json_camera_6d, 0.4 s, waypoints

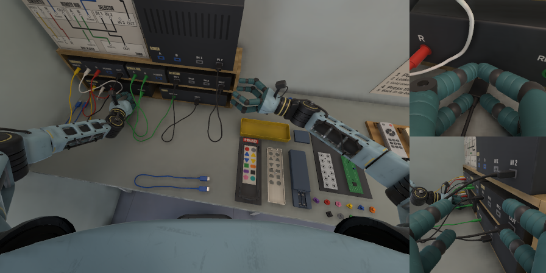R 115 -153 571, -91 -37 17, 41 -79 45, 49, tips 19 -33 131, 19 33 131, -19 33 131, -19 -33 131. L -364 -181 779, -11 -65 75, 99 -10 6, 0, tips 19 5 130, 19 -5 130, -19 -12 129, -19 10 129. Base. Head 0 60. Camera 1414, 0 -49 -87
{"right": {"position": [0.115, -0.153, 0.571], "rotation": [0.033, -0.485, -0.874, 0.408, -0.792, 0.455], "gripper": 0.049, "thumb": [0.019, -0.033, 0.131], "index": [0.019, 0.033, 0.131], "middle": [-0.019, 0.033, 0.131], "ring": [-0.019, -0.033, 0.131]}, "left": {"position": [-0.364, -0.181, 0.779], "rotation": [-0.034, -0.750, -0.660, 0.994, -0.097, 0.059], "gripper": 0.000, "thumb": [0.019, 0.005, 0.130], "index": [0.019, -0.005, 0.130], "middle": [-0.019, -0.012, 0.129], "ring": [-0.019, 0.010, 0.129]}, "base": [0.000, 0.000, 0.000], "head": [0.001, 1.052]}

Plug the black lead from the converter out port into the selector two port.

{"right": {"position": [0.114, -0.153, 0.571], "rotation": [0.033, -0.486, -0.873, 0.408, -0.791, 0.455], "gripper": 0.049, "thumb": [0.019, -0.033, 0.131], "index": [0.019, 0.032, 0.131], "middle": [-0.019, 0.032, 0.131], "ring": [-0.019, -0.032, 0.131]}, "left": {"position": [-0.363, -0.182, 0.777], "rotation": [-0.036, -0.750, -0.660, 0.994, -0.097, 0.057], "gripper": 0.000, "thumb": [0.019, 0.010, 0.130], "index": [0.019, -0.007, 0.128], "middle": [-0.019, -0.011, 0.129], "ring": [-0.019, 0.011, 0.128]}, "base": [0.000, 0.000, 0.000], "head": [0.001, 1.052]}
